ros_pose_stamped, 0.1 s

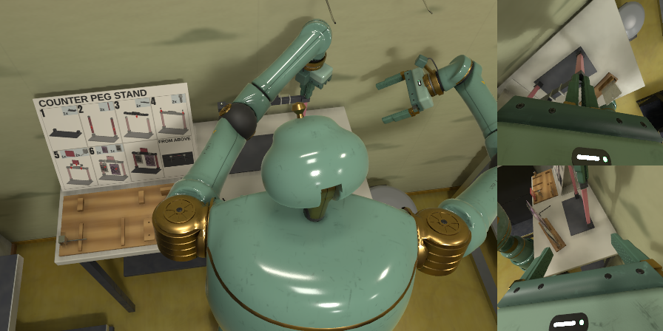R 544 -237 230, -5 82 -57, 100 5 0, 110. L 568 -21 228, -1 0 -100, -61 -80 0, 7. Base. Camera -277 90 1232, 51 3 -86, 6 -100 0
right_pose: {position: {x: 0.5435, y: -0.2370, z: 0.2296}, orientation: {x: -0.610, y: -0.644, z: -0.317, w: 0.336}}
right_gripper: {position: 0.1100}
left_pose: {position: {x: 0.5683, y: -0.0208, z: 0.2284}, orientation: {x: -0.948, y: 0.319, z: 0.004, w: 0.001}}
left_gripper: {position: 0.0069}
base: {forward: 0.0000, left: 0.0000, turn_left: 0.000}

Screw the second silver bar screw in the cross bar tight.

right_pose: {position: {x: 0.5434, y: -0.2366, z: 0.2298}, orientation: {x: -0.610, y: -0.644, z: -0.317, w: 0.335}}
left_pose: {position: {x: 0.5688, y: -0.0201, z: 0.2277}, orientation: {x: -0.911, y: 0.413, z: 0.004, w: 0.001}}
left_gripper: {position: 0.0000}
base: {forward: -0.0001, left: 0.0002, turn_left: 0.000}
